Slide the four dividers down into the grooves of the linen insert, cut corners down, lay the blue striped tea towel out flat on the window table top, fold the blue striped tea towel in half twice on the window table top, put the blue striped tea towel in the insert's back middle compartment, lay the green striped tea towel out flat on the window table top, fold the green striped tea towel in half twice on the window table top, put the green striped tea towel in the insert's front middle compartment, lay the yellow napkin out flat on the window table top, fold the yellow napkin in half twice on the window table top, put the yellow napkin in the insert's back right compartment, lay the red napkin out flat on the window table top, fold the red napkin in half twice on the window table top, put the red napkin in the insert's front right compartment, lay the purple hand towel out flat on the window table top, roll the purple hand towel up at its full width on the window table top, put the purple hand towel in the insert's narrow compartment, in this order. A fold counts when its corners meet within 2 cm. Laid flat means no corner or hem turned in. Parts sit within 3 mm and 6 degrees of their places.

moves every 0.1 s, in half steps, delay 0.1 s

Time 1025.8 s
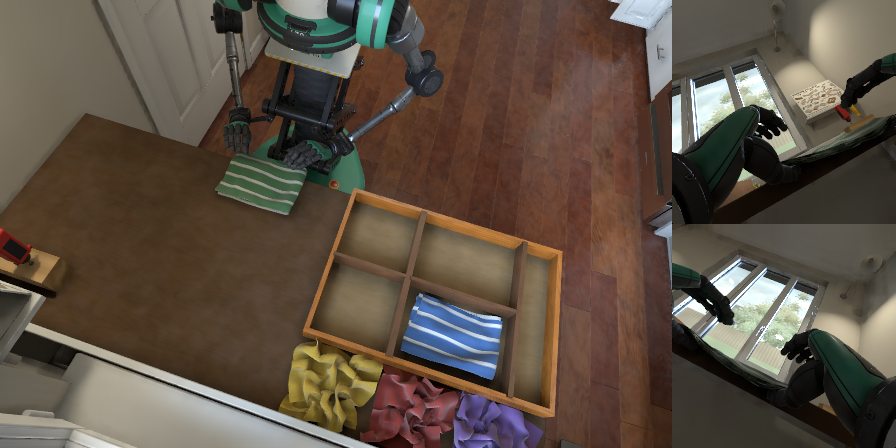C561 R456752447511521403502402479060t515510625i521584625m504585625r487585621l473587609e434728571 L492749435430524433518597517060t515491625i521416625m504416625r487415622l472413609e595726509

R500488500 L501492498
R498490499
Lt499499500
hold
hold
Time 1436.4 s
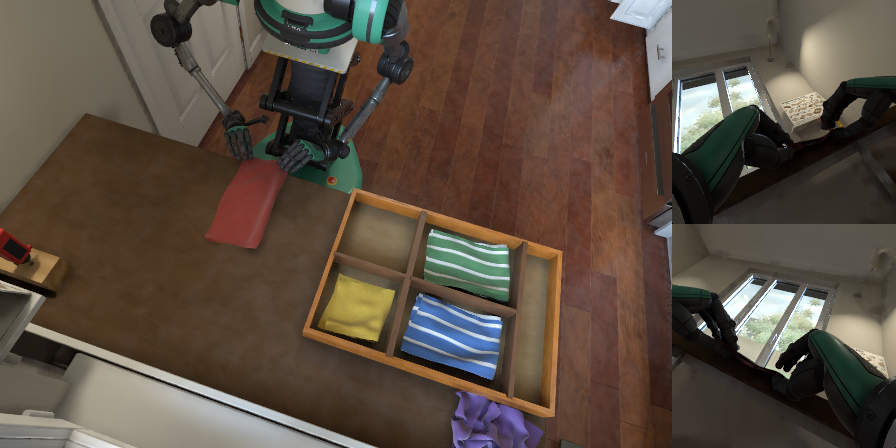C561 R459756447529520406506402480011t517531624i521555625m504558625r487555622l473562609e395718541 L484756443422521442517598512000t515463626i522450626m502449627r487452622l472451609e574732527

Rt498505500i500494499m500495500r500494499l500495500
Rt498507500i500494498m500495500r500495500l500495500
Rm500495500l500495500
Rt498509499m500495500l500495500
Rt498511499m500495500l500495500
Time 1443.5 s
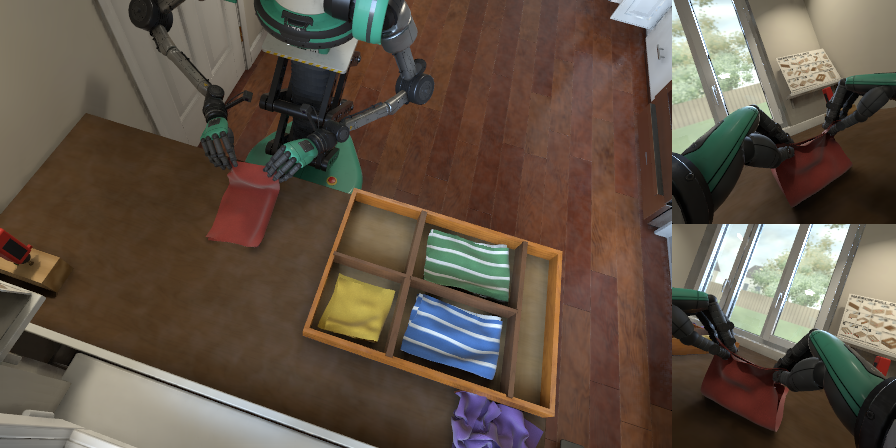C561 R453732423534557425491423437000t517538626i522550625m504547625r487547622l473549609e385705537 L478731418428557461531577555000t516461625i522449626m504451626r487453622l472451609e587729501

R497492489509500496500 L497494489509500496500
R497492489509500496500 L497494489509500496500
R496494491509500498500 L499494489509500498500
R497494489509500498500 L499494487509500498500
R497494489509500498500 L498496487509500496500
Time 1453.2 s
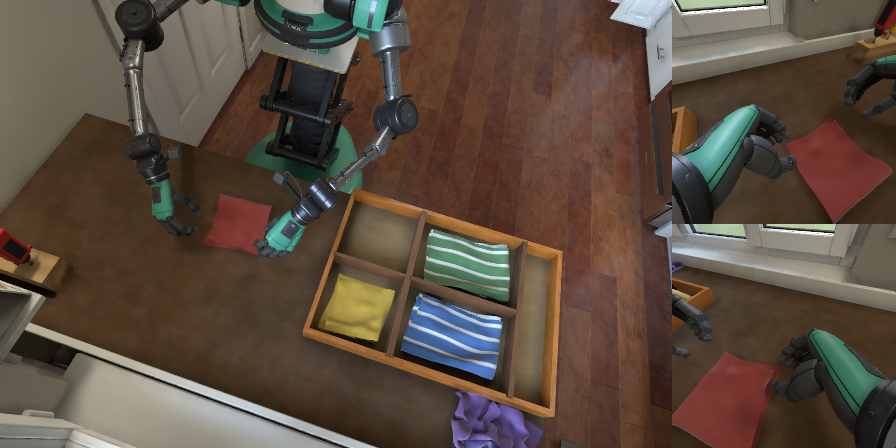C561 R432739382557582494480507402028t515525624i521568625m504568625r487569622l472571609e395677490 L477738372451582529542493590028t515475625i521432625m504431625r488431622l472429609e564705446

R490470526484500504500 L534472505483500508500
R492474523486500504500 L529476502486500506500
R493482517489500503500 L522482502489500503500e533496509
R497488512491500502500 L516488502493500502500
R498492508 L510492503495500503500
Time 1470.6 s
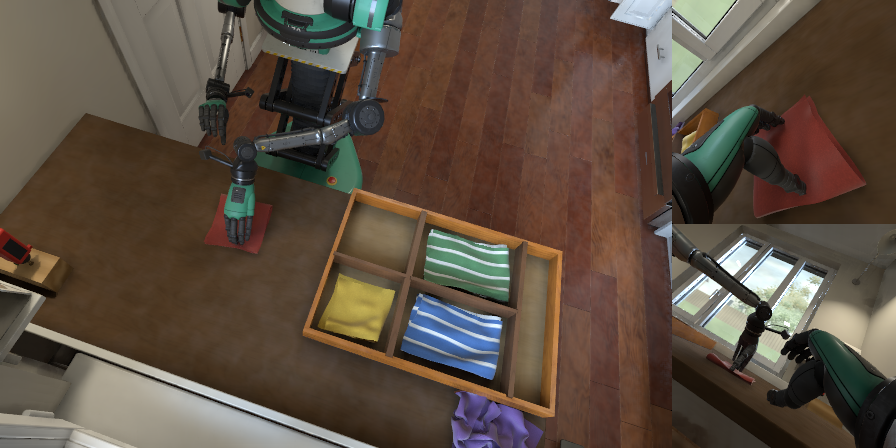C561 R440741454511537408504407463061t515509625i521584625m504585626r487585622l472587609e437722587 L456754390500600498518502598096t515512623i521399626m504394625r487394622l472399604e541709448

L500506500i500495498
L500508500t501500500i500494498
Li501493498
L502506501i501493498
Li500498499
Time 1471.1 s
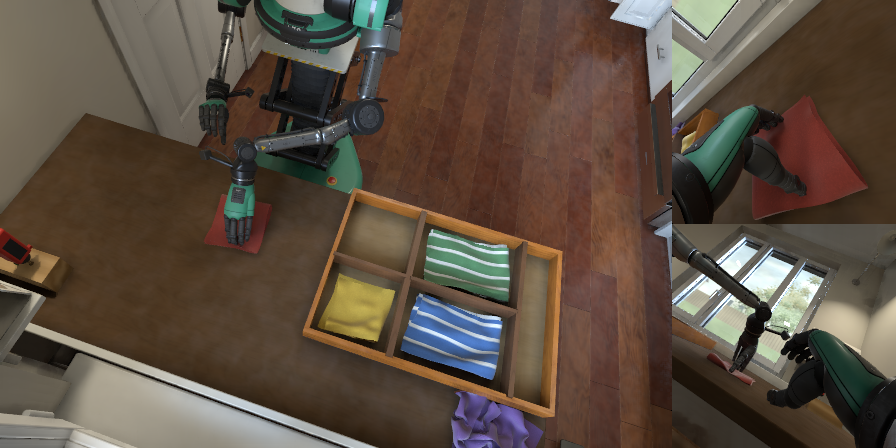C561 R440741454511537408504407463061t515509625i521584625m504585626r487585622l472587609e437722587 L456755390500600498518502598096t515513623i521393624m504394625r487394622l472399604e541709448

Li500501500
Lt501499500i500501500
hold
Lt501498500
hold
Li500495498
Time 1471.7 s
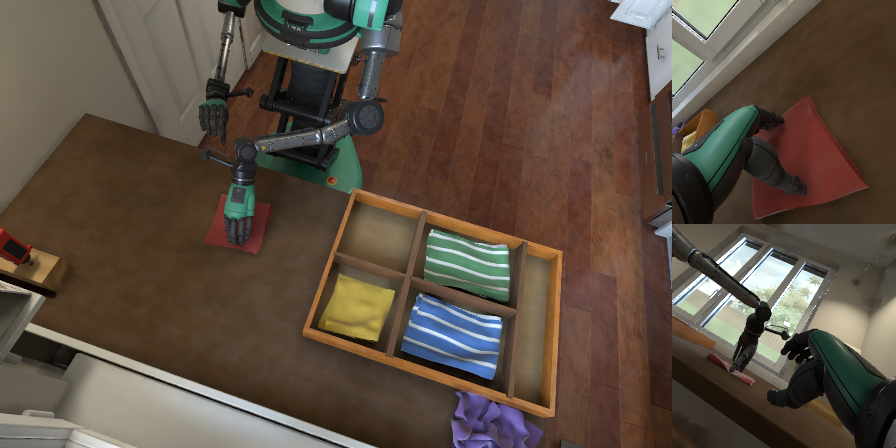C561 R440741454511537408504407463061t515509625i521584625m504585626r487585622l472587609e437722587 L456755390500600498518503598096t515512622i521398625m504394625r487394622l472399604e541709448

Lt500498500
Li500494498
Lt500497501
Li500497499
Li500501500
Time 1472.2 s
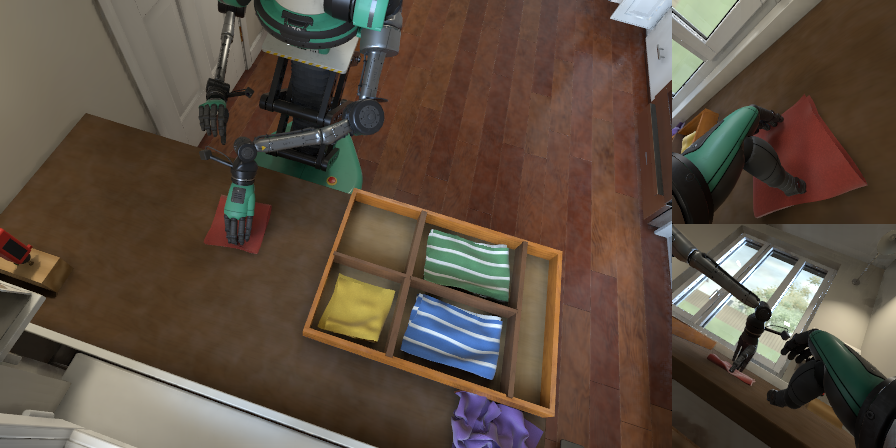C561 R440741454511537408504407463061t515509625i521584625m504585626r487585622l472587609e437722587 L456755390500600498518503598096t516510623i521392623m504393625r487394622l472399604e541709448

Li500502501
hold
hold
L501506502500502500500
L503506505500506500500
L504506507502512499500t500498500
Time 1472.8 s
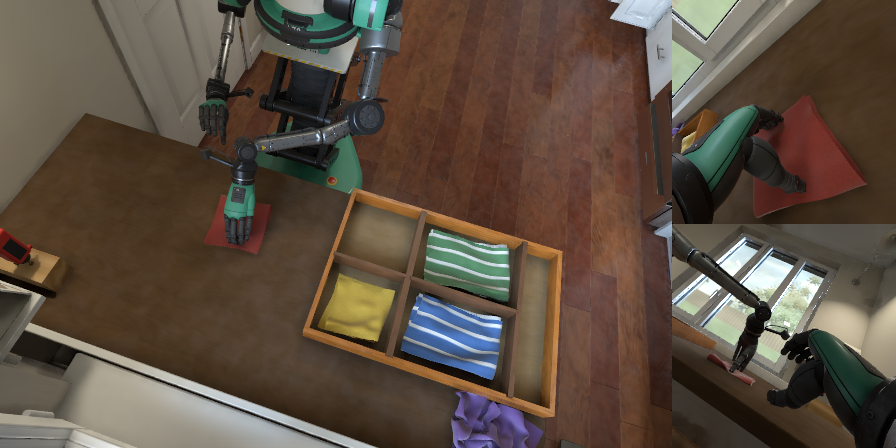C561 R440741454511537408504407463061t515509625i521584625m504585626r487585622l472587609e437722587 L456755390499600497519503598096t516510623i521394624m504393625r487394622l472398604e541709448

L507508512502516499500
L508508517500520500500m500502501
L509506521502524501500t499499500
L509506521502528501500t499500500
L509508521502528501500m500503501
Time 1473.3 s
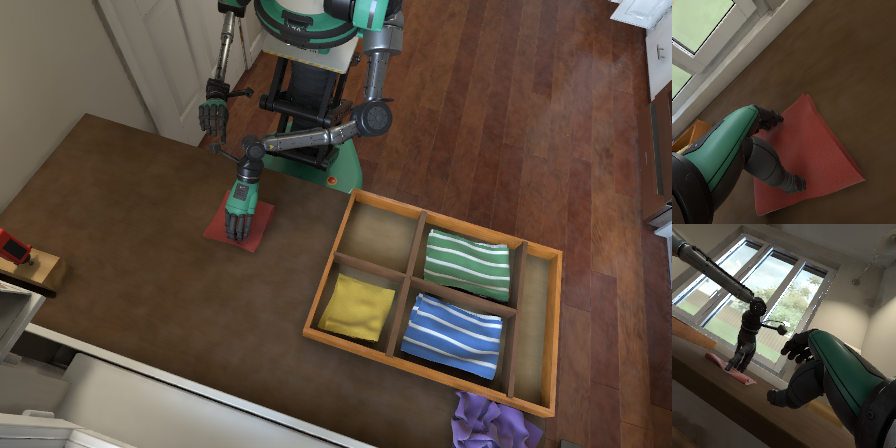C561 R440741454511537408504407463061t515509625i521584625m504585626r487585622l472587609e437722587 L458755394499600498535502594096t516508623i521394624m504392625r487394622l472398604e546710448

L508508523502528499500m501504501
L510508524502528499500
L509508526502528501500m501505500
L509508526502528501500
L510508524502528499500
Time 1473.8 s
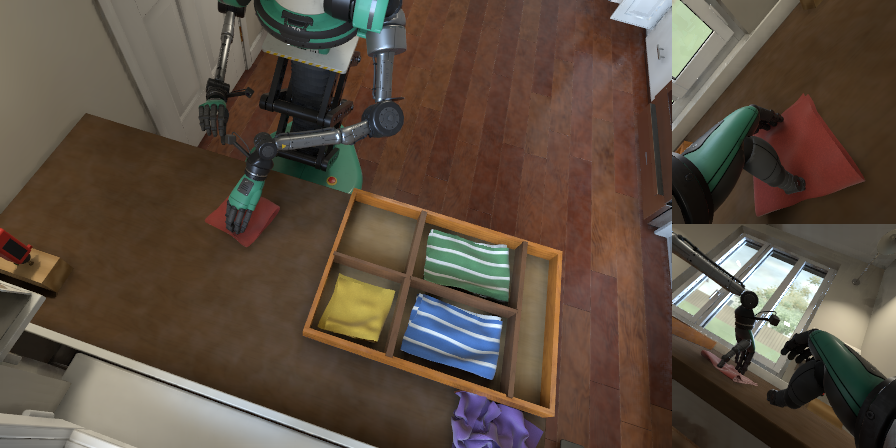C561 R440741454511537408504407463061t515509625i521584625m504585626r487585622l472587609e437722587 L459755399498600498557503582096t515508623i521394624m504394625r487394622l472398604e554710448

L508508523502526499500
L507508525502528499500
L510508524502528501500m501502501
L510508524502528501500
L510508524502526499500
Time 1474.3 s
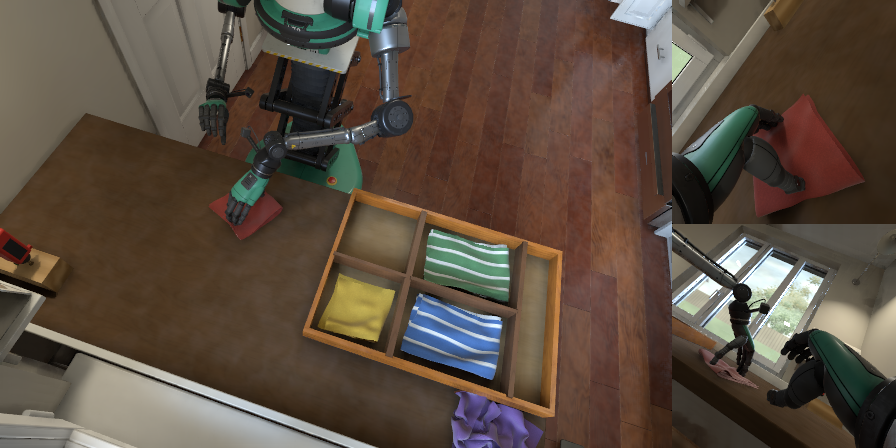C561 R440741454511537408504407463061t515509625i521584625m504585626r487585622l472587609e437722587 L461755405498600498575502566096t515508623i521394624m504394625r487394622l472398603e561710448

L507508525502528499500
L508508523502528499500
L510508524502528499500l500498499
L510508524502528501500t501500500
L509508526502528501500
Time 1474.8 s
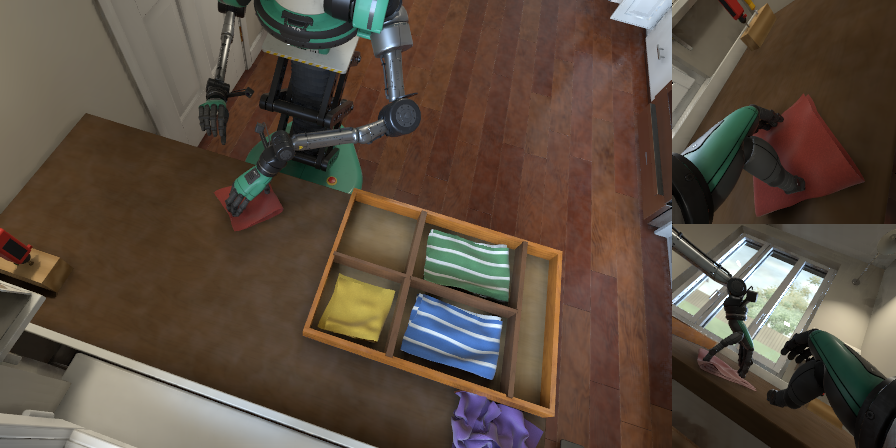C561 R440741454511537408504407463061t515509625i521584625m504585626r487585622l472587609e437722587 L463755410498600499588502547096t515508623i521394624m504394625r487394622l472397603e566708448

L509508526502528499500m500502501
L508508523502526499500
L508506523502526499500
L510506524502528499500
L510508524501528498500
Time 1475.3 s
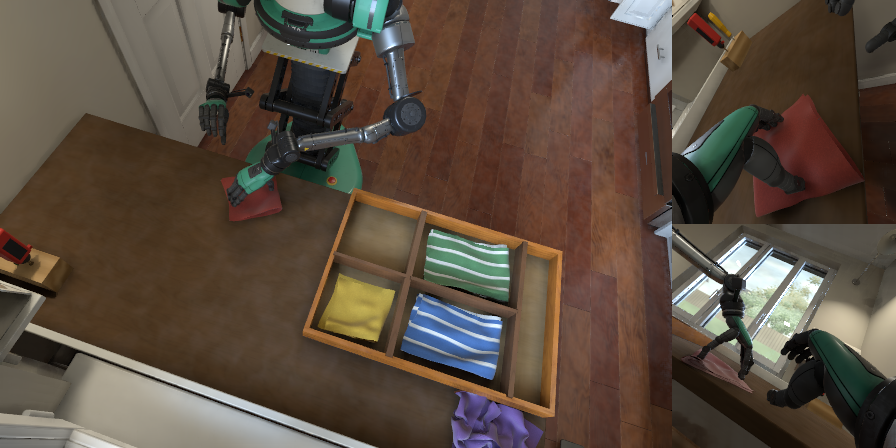C561 R440741454511537408504407463061t515509625i521584625m504585626r487585622l472587609e437722587 L465755417498600500598502522096t515508623i521394624m504393625r487394622l472396602e569706448

L510508524501528498500
L507506525502528499500
L507506525502528499500t501500500m501503501
L509506526502528499500
L510508524502528499500
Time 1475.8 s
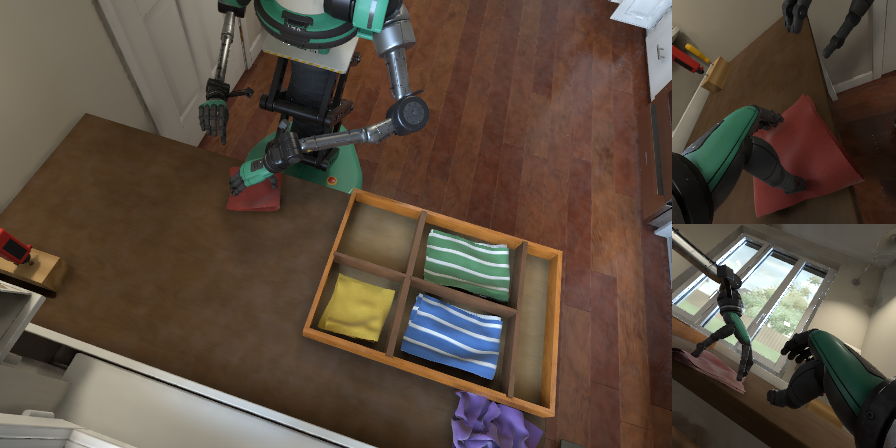C561 R440741454511537408504407463061t515509625i521584625m504585626r487585622l472587609e437722587 L466755422497600500600503500096t515508623i521394624m504394626r487394622l472396602e570705447

L510508524502528499500
L510506524502528499500m502502500
L509506526501528498500t502500500
L508506523501526498500
L507506521502522499500
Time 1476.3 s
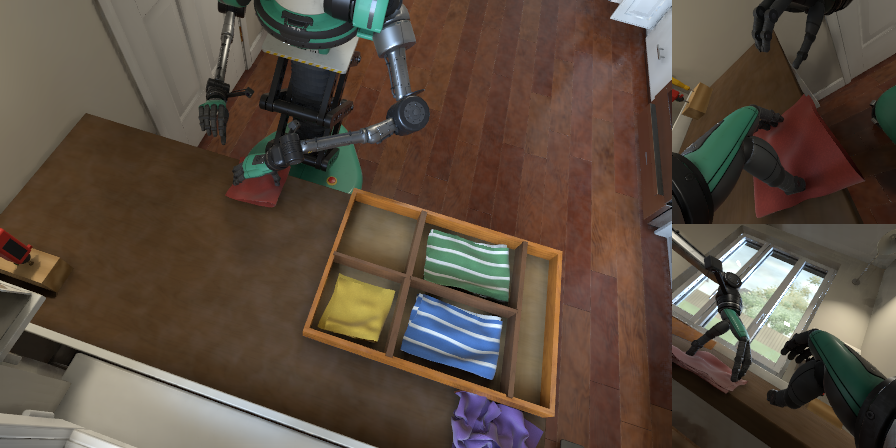C561 R440741454511537408504407463061t515509625i521584625m504585626r487585622l472587609e437722587 L468755427497600500597503476096t516508623i521394624m505395625r487394622l472396602e571705447

L506506516502518499500m500500501
L505506512501514498500
L504506507501508498500
hold
Lm501501500
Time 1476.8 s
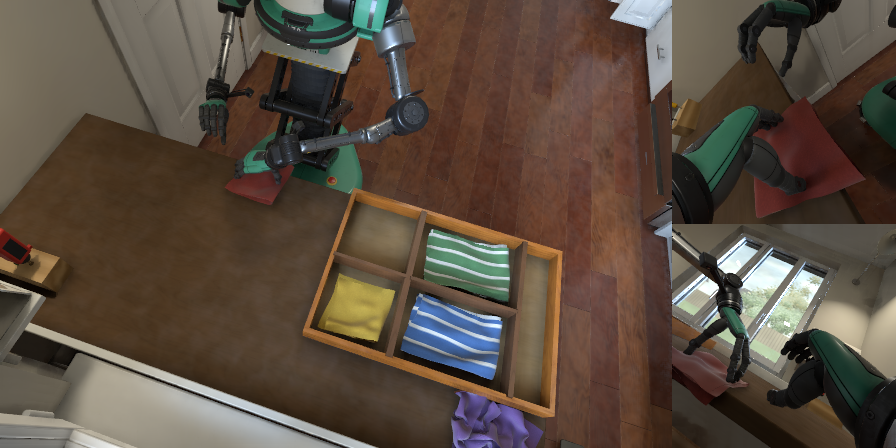C561 R440741454511537408504407463061t515509625i521584625m504585626r487585622l472587609e437722587 L469755430497600501594503465096t516509623i521394624m504393626r487394622l472396602e570705447

hold
Lt500500501
L501506502
Lt500499500
Lm500501500
Lt501499500
hold
